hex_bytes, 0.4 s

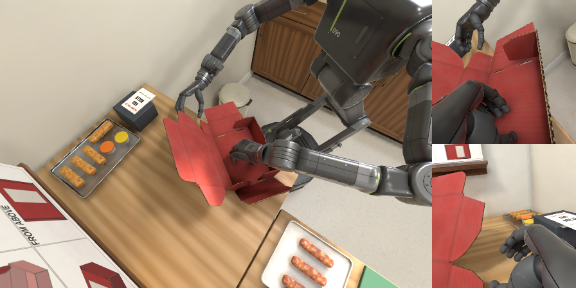R -99 623 468, 4 60 -80, -89 -34 -30, 46, tips 15 17 124, 21 77 125, 4 77 125, -12 78 121, -28 79 109. L 104 661 301, -1 100 0, 73 0 -69, 30, tips 15 -24 125, 21 -69 126, 4 -69 125, -12 -70 121, -27 -71 110. Base. Camera 1539, -1 88 48, 100 1 0

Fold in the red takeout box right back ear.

85889899D8787F089584E8008008008008008008008008008008008008008008007F9804804800800800B6C800800800800800800800800800800800800800800800800800800
